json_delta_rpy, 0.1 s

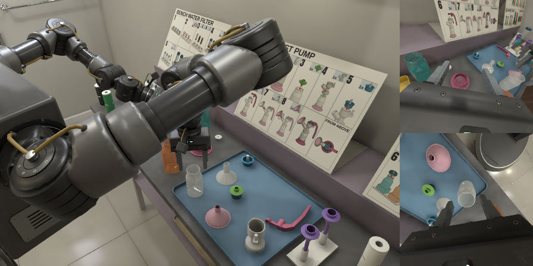R 430 -166 122, 0 0 -100, -70 71 0, 61. L 575 16 168, 51 -76 -41, -83 -55 0, 75. Base. Camera -8 -644 710, 57 57 -59, 68 -74 -6

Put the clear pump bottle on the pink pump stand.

{"right": {"position": {"x": -0.4, "y": 0.3, "z": -4.6}, "rotation": {"roll": 0.2, "pitch": 0.0, "yaw": 0.0}}, "left": {"position": {"x": -0.6, "y": 0.0, "z": -11.7}}}
